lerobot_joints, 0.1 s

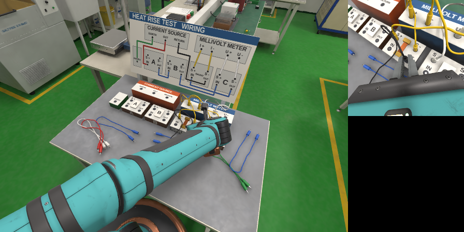R joints 35 -14 128 48 57 88, 531 -162 879, 58 36 -73, 53 -85 0, 12. Camera 67 -167 1484, 64 13 -76, 21 -98 2
{"j1.pos": 35.4, "j2.pos": -14.1, "j3.pos": 128.4, "j4.pos": 48.3, "j5.pos": 57.4, "j6.pos": 88.1, "grip.pos": 11}

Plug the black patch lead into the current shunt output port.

{"j1.pos": 35.3, "j2.pos": -14.0, "j3.pos": 128.5, "j4.pos": 48.4, "j5.pos": 57.2, "j6.pos": 88.0, "grip.pos": 0}
